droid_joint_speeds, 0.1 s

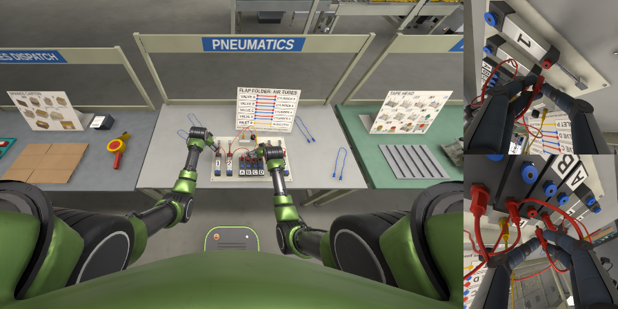R joints -4 0 96 -2 -55 -111, 576 -110 124, 29 59 -75, -68 68 27, 3, tips 0 -9 144, 12 12 147, -12 9 146. L joints -7 15 80 -2 -63 -131, 618 93 119, 0 -46 -89, 83 49 -25, 0, tips 0 8 143, 12 -14 147, -12 -3 144. Torso joints 798. Base. Head 0 60. Camera 101 0 937, 50 0 -87, 0 -100 0

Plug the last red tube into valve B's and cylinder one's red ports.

[0.01, -0.01, 0.04, 0.01, -0.02, -0.01, 1.00, 0.000, 0.000, 0.000, 0.000, 0.000, 0.000, 0.000, 0.000, 0.000, 0.00, -0.01, 0.01, 0.00, 0.00, 0.00, 1.00, 0.000, 0.000, 0.000, 0.000, 0.000, 0.000, 0.000, 0.000, 0.000, 0.000, 0.000, 0.000, 0.00, 0.00, 0.00]
